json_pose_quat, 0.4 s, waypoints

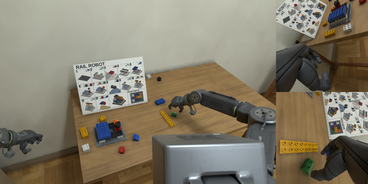R 600 -377 63, 20 -18 -96, 68 73 0, 29, tips 12 11 105, 12 68 105, 5 36 62, -8 34 56, -18 33 50. L 573 363 100, 0 0 -100, -64 77 0, 16, tips 14 -20 91, 14 -59 92, 5 -37 63, -8 -34 55, -18 -33 50. Base. Camera 28 115 789, 70 -30 -64, -36 -93 4
{"right": {"position": [0.600, -0.377, 0.063], "rotation": [0.129, 0.362, 0.922, -0.050], "gripper": 0.029, "thumb": [0.012, 0.011, 0.105], "index": [0.012, 0.068, 0.105], "middle": [0.005, 0.036, 0.062], "ring": [-0.008, 0.034, 0.056], "little": [-0.018, 0.033, 0.050]}, "left": {"position": [0.573, 0.363, 0.100], "rotation": [0.001, 0.341, -0.940, 0.000], "gripper": 0.016, "thumb": [0.014, -0.020, 0.091], "index": [0.014, -0.059, 0.092], "middle": [0.005, -0.037, 0.063], "ring": [-0.008, -0.034, 0.055], "little": [-0.018, -0.033, 0.050]}, "base": [0.000, 0.000, 0.000]}

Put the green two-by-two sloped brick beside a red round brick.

{"right": {"position": [0.602, -0.379, 0.027], "thumb": [0.012, 0.010, 0.105], "ring": [-0.009, 0.034, 0.056], "little": [-0.017, 0.033, 0.050]}, "left": {"rotation": [0.001, 0.341, -0.940, 0.001], "thumb": [0.014, -0.019, 0.091], "index": [0.014, -0.059, 0.091], "ring": [-0.008, -0.034, 0.056], "little": [-0.018, -0.033, 0.051]}}
